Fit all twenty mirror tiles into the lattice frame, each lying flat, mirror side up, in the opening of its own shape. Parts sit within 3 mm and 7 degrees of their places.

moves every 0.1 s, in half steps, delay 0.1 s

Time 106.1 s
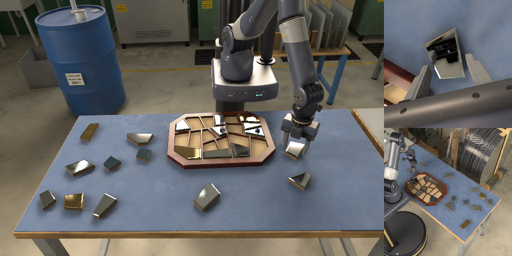C539 R586678432500600501582501443060e570546471

R498498502500500500478
hold
hold
hold
R498500500
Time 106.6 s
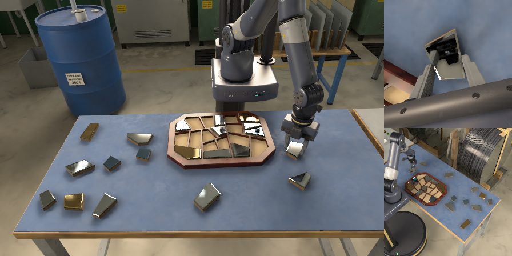C539 R586678432500600501582501443047e570546471

hold
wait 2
R498486500
R496468500
R480442503500498500500
R460424508500494500500
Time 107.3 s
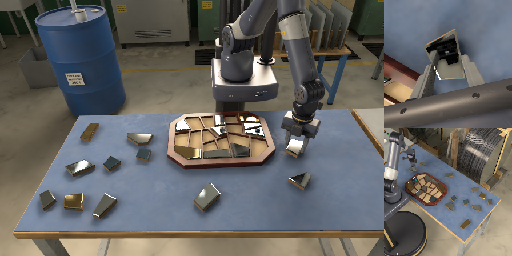C539 R585673432500600501582501443046e569544473

R439432513500490498500
R415456516500486500500
R393480518500484500500
R377492518500480500500
R371500523500480502500
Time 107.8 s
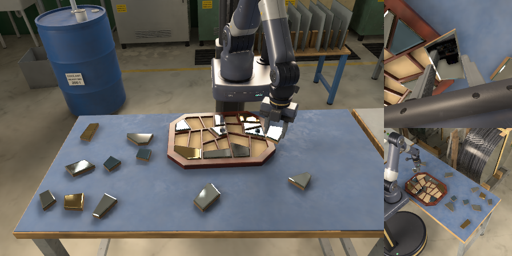C539 R563661436501600501589499454046e555533483

R371502525500480502500
R369500525500478502500
R367500523500478502500
R367502525500480502500
R367506525500480502500
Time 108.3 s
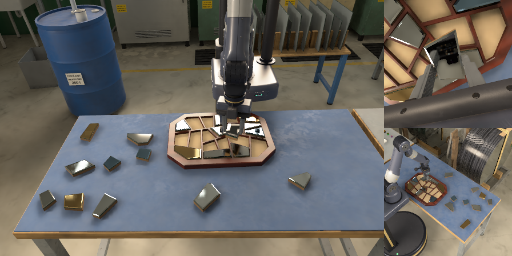C539 R528661442501600500596500472046e538531486

R369508523500480502500
R373510519500480502500
R387510518500482502500
R401512517500484502500
R423520512500488502500
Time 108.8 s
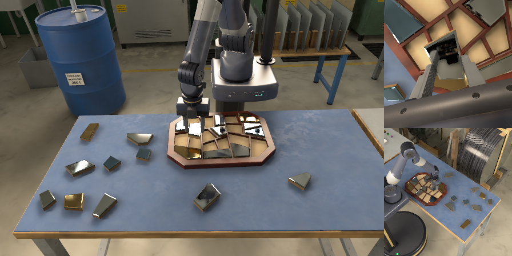C539 R495664448501600500599500490046e520534488

R444528509500490502500
R464526506
R480516503
R494508502500498500500
hold
